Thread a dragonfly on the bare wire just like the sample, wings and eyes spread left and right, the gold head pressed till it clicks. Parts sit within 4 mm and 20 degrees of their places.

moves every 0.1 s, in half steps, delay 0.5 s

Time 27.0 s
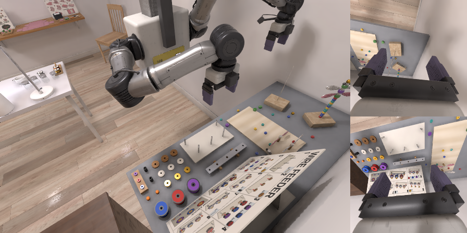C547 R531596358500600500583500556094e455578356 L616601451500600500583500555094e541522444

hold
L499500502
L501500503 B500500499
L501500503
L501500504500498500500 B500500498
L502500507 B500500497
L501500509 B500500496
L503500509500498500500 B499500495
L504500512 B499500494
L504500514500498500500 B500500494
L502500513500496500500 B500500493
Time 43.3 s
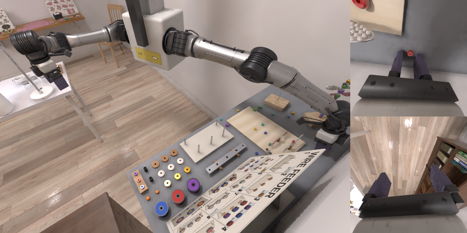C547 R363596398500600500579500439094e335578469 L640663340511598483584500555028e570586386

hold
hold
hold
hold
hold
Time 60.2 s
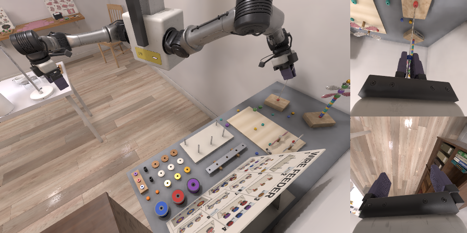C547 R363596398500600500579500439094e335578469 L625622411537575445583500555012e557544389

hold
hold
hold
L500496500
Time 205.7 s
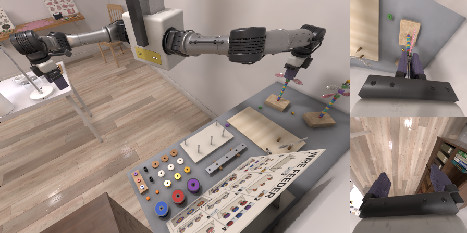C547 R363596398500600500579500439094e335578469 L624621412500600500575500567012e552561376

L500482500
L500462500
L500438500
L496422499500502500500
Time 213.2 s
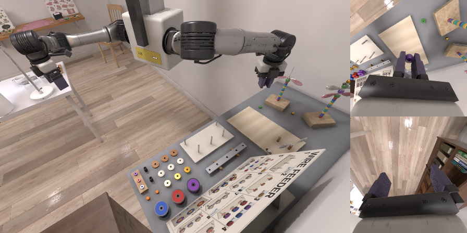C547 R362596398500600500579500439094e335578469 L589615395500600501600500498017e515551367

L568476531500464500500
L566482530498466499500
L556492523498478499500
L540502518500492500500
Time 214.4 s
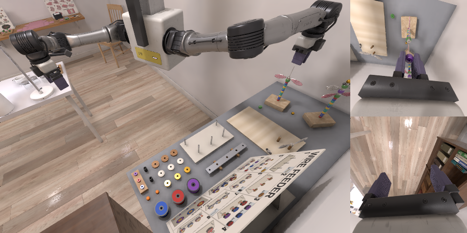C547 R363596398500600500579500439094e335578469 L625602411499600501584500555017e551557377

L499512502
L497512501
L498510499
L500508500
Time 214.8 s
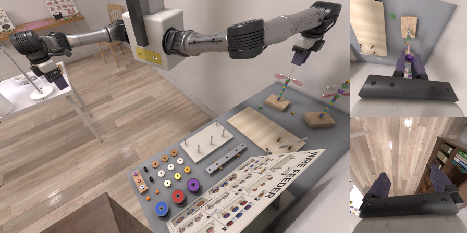C547 R363596398500600500579500439094e335578469 L625603411500600501584500555017e550557377

L502510501
L500512500
L500510500500498500500
L500510500
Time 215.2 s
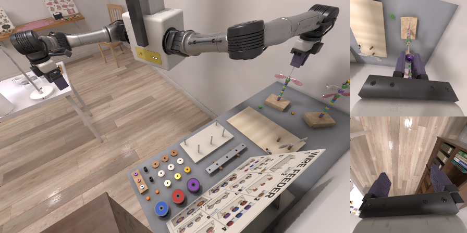C547 R363596398500600500579500439094e335578469 L625605411500600500584500555017e550558377

L500510500
L500510500
L500510500
hold
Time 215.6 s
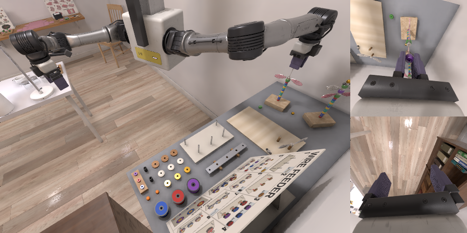C547 R363596398500600500579500439094e335578469 L625607411500600501584500555017e551558377

hold
L500502500
L500512500
L500524500
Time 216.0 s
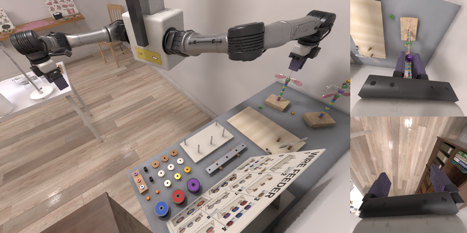C547 R363596398500600500579500439094e335578469 L625609411500600500583500555017e551559376

L500534500
L500538500
L500530500
L500518500500500500511
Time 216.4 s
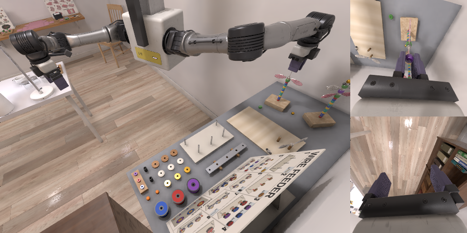C547 R363596398500600500579500439094e335578469 L625611411500600500583500555017e551559376

L500510500
hold
hold
hold
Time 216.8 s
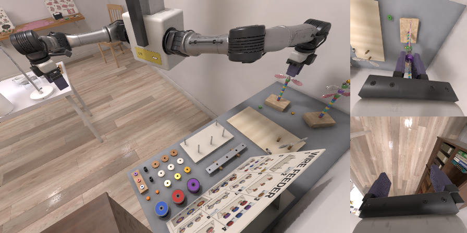C547 R363596398500600500579500439094e335578469 L625618411500600500583500555017e552561376

hold
L500496500
L500478500
L500458500
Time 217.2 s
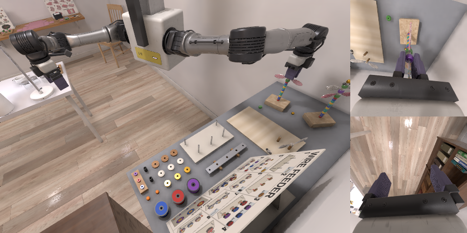C547 R363596398500600500579500439094e335578469 L625620411500600500583500555020e552561376

L501432498
L499418491500502500500
L493436470500514500500
L485464449500526500500
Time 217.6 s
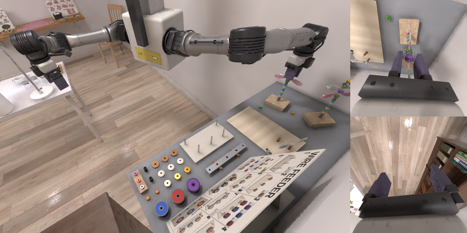C547 R363596398500600500579500439094e335578469 L625620411500600501583500555028e552561376

L484486440500534500500
L486498441500536500500
L487506443500538500500
L487510445500538500500
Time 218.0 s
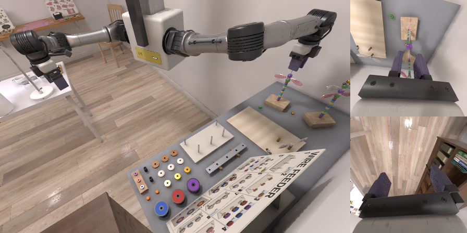C547 R363596398500600500579500439094e335578469 L625606410500600501584500555028e550558376

L485514444500538500500
L487518445498538499500
L488520448498538499500
L487522449500538500500
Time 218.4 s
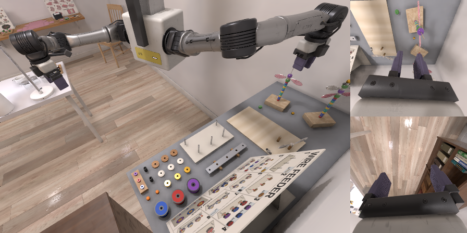C547 R363596398500600500579500439094e335578469 L621601397500600501595500530028e542554373

L487526449500536500500
L487528449500536500500
L487530451500538500500
L489530452500538500500
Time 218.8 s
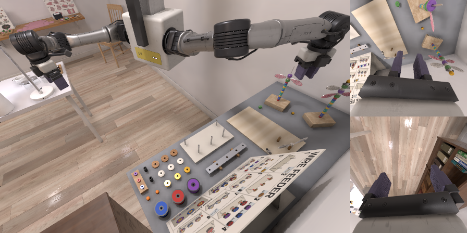C547 R362596398500600500579500439094e335578469 L619604386501600500600499505028e538554372

L489532452500538500500
L488534454499538502500
L489536456498536499500
L490536459498536499500
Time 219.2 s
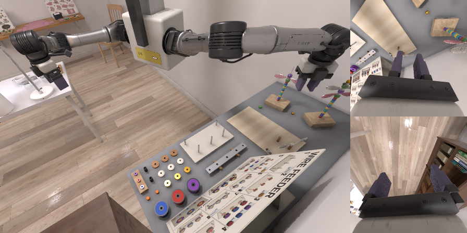C547 R363596398500600500579500439094e335578469 L615611373501600500596500473028e534555370

L489538456500538500500
L490540459500538500500
L490542461500538500500
L489542463500538500500
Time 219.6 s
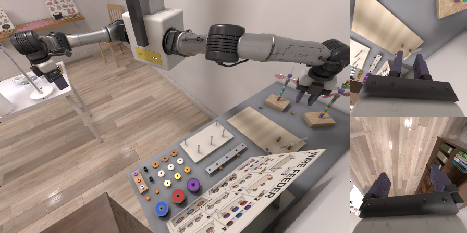C547 R363596398500600500579500439094e335578469 L613617364500600500586500449028e533556369

L491544463500538500500
L492546466500536500500
L493546470498536499500
L494546475498534499500
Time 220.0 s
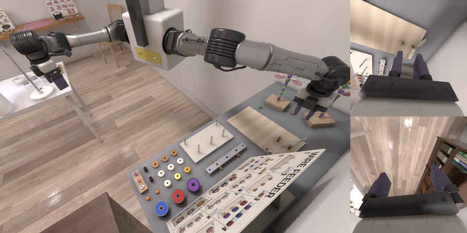C547 R363596398500600500579500439094e335578469 L611626354500600500568500426028e533559368

L496544482500522500500
L497538489500510500500
L498522493
hold
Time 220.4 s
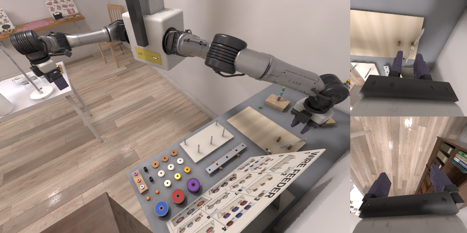C547 R363596398500600500579500439094e335578469 L609637346500600500541500409028e535564367

L500500500
hold
L500502500
L499514502
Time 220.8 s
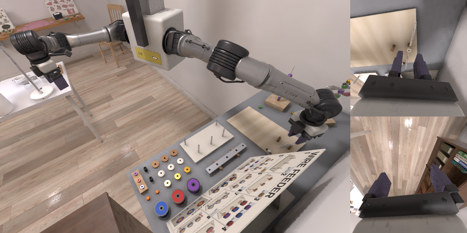C547 R363596398500600500579500439094e335578469 L608646342500600500527500404028e536568366

L501526503
L501530503
L500528500
L499524497
L500518500
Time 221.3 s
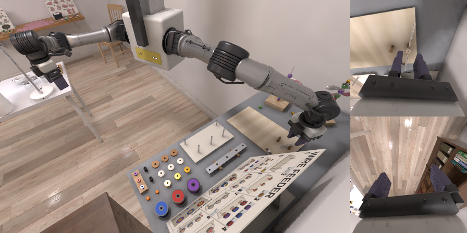C547 R363596398500600500579500439094e335578469 L608646342500600500527500404028e536568366

L500510500
hold
hold
L500500500500500500480
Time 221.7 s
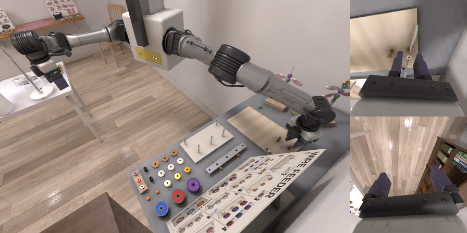C547 R363596398500600500579500439094e335578469 L608652342500600500527500404028e538572366

hold
hold
hold
hold
hold
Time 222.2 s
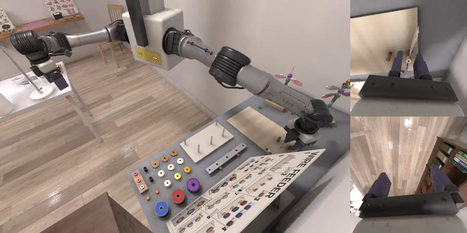C547 R363596398500600500579500439094e335578469 L608655342500600500527500404028e538573366

hold
hold
hold
hold
L500486500e501486503
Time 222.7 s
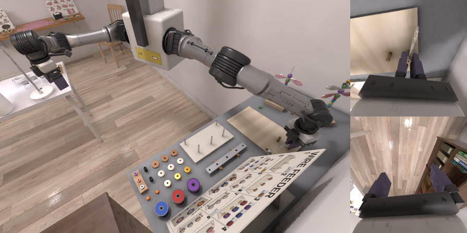C547 R363596398500600500579500439094e335578469 L608655342500600500527500404012e538573366

L500470500
L500462500
L500460500499498502500
L501452503500492500500
L501446504500484500500
L501444504500474500500
L503444509502468501500
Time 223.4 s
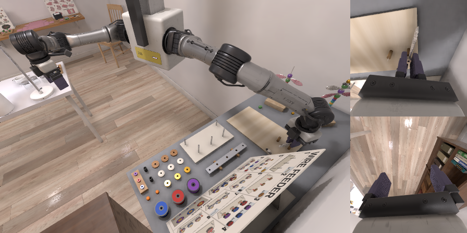C547 R363596398500600500579500439094e335578469 L608651342500600500527500404011e537569367

L504446514502464501500
L504448518500464500500
L504450520500464500500
L506452525500464500500
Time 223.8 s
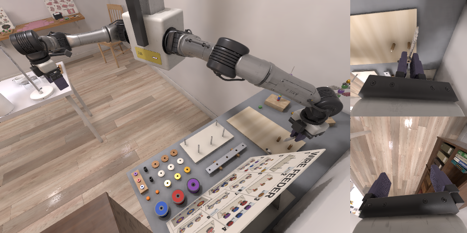C547 R363596398500600500579500439094e335578469 L608641343500600499533499406011e535565367

L507456530500464500500
L508458532500464500500
L509460537500464500500
L510464539500466500500
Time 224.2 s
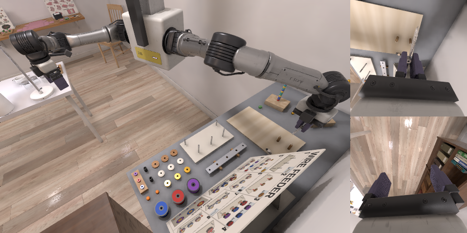C547 R363596398500600500579500439094e335578469 L608629345500600500557500418011e533561367

L509468543502464501500
L510470546502464501500
L512472546500464500500
L511476548500464500500
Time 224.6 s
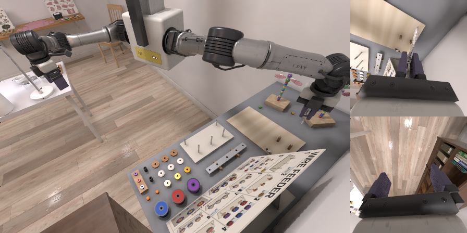C547 R363596398500600500579500439094e335578469 L610619352500600500577499437011e531557368

L511478550500464500500
L513480551500464500500
L513482551500464500500
L512486552502466501500
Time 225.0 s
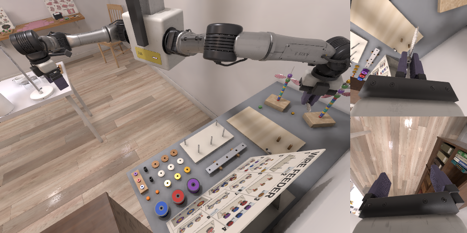C547 R363596398500600500579500439094e335578469 L612610362500600500593500463011e532554369

L512488552502466501500
L512488552500464500500
L512490552500464500500
L512490552500464500500
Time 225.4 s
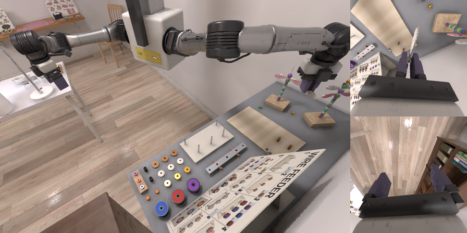C547 R362596398500600500579500439094e335578469 L615606372501600500599499487011e533553370

L514492553500464500500
L513494555500464500500
L511496554500464500500
L511496554502464501500
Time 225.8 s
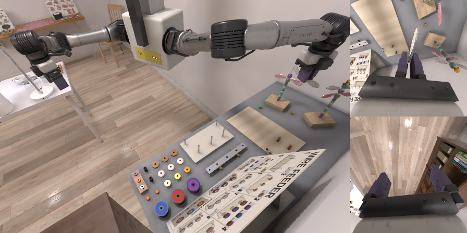C547 R363596398500600500579500439094e335578469 L617603384500600500599500514011e536554371

L512498552502466501500
L513502549500470500500
L511506544500480500500
L507510536500490500500
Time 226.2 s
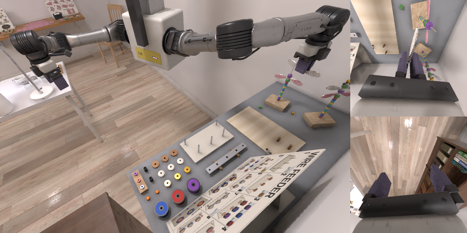C547 R363596398500600500579500439094e335578469 L621601397500600500590500544011e543555373

L504508520
hold
hold
L500500500
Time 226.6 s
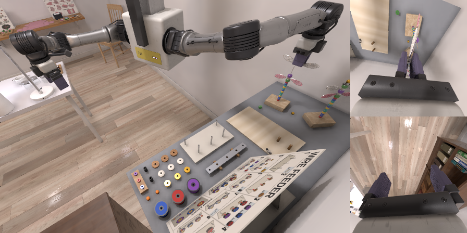C547 R363596398500600500579500439094e335578469 L623601408500600500576500565011e549557376

L500504500
L500510500
L500512500
L500510500
L500510500
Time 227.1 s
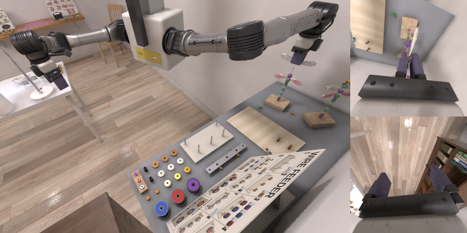C547 R363596398500600500579500439094e335578469 L624602412500600500575500567011e550558376

L500510500
L500510500
L500510500
L500512500
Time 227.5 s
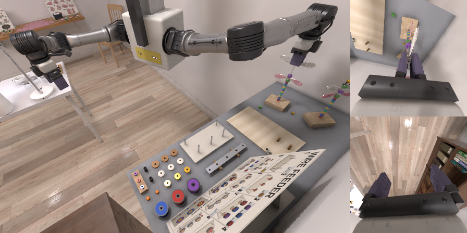C547 R363596398500600500579500439094e335578469 L624604412500600500575500566011e550558376

L500512500
L500510500
hold
hold
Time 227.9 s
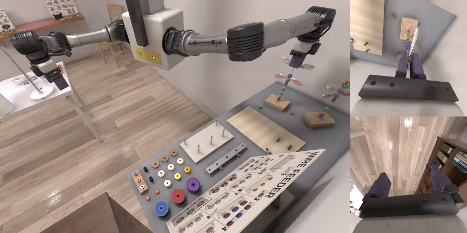C547 R363596398500600500579500439094e335578469 L624607412500600500575500566011e550559376

L500502500
L500518500
L500532500
L500532500
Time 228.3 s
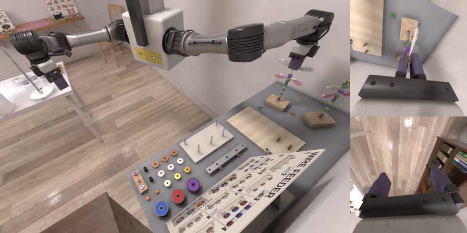C547 R363596398500600500579500439094e335578469 L624609412500600500575500566011e550559376

L500526500500500500524
L500514500
hold
hold
